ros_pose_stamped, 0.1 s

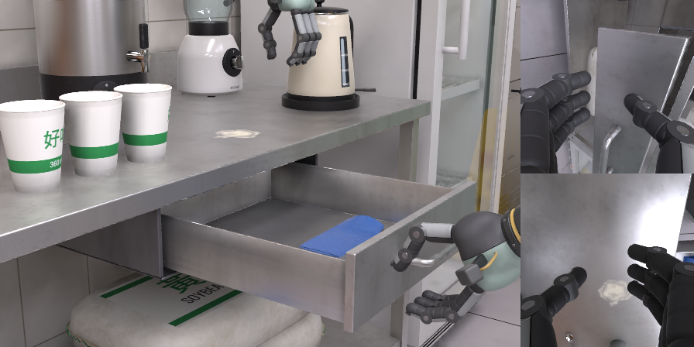R 543 -369 959, 8 -8 -99, -70 70 -12, 44, tips 0 -32 145, 23 30 146, 0 30 147, -23 30 146. L 488 243 729, 57 -58 -59, 42 -41 81, 36, tips 0 28 145, 23 -26 147, 0 -26 147, -23 -26 146. Camera 801 1039 1090, -14 -96 -25, -99 15 0
right_pose: {position: {x: 0.5433, y: -0.3690, z: 0.9587}, orientation: {x: -0.383, y: 0.922, z: -0.053, w: 0.023}}
right_gripper: {position: 0.0440}
right_thumb: {thumb_x: 0.0000, thumb_y: -0.0318, thumb_z: 0.1449}
right_index: {index_x: 0.0230, index_y: 0.0301, index_z: 0.1465}
right_middle: {middle_x: 0.0000, middle_y: 0.0299, middle_z: 0.1467}
right_ring: {ring_x: -0.0230, ring_y: 0.0298, ring_z: 0.1465}
left_pose: {position: {x: 0.4877, y: 0.2429, z: 0.7290}, orientation: {x: 0.822, y: 0.341, z: 0.172, w: 0.422}}
left_gripper: {position: 0.0360}
left_thumb: {thumb_x: 0.0000, thumb_y: 0.0276, thumb_z: 0.1448}
left_index: {index_x: 0.0230, index_y: -0.0258, index_z: 0.1466}
left_middle: {middle_x: 0.0000, middle_y: -0.0261, middle_z: 0.1468}
left_ring: {ring_x: -0.0230, ring_y: -0.0259, ring_z: 0.1463}

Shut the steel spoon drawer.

right_pose: {position: {x: 0.5434, y: -0.3688, z: 0.9586}, orientation: {x: -0.383, y: 0.922, z: -0.053, w: 0.023}}
right_gripper: {position: 0.0441}
right_thumb: {thumb_x: 0.0000, thumb_y: -0.0320, thumb_z: 0.1448}
right_index: {index_x: 0.0230, index_y: 0.0302, index_z: 0.1465}
right_middle: {middle_x: 0.0000, middle_y: 0.0301, middle_z: 0.1465}
right_ring: {ring_x: -0.0230, ring_y: 0.0296, ring_z: 0.1465}
left_pose: {position: {x: 0.4872, y: 0.2435, z: 0.7295}, orientation: {x: 0.822, y: 0.342, z: 0.172, w: 0.422}}
left_gripper: {position: 0.0368}
left_thumb: {thumb_x: 0.0000, thumb_y: 0.0284, thumb_z: 0.1447}
left_index: {index_x: 0.0230, index_y: -0.0257, index_z: 0.1464}
left_middle: {middle_x: 0.0000, middle_y: -0.0264, middle_z: 0.1469}
left_ring: {ring_x: -0.0230, ring_y: -0.0260, ring_z: 0.1462}
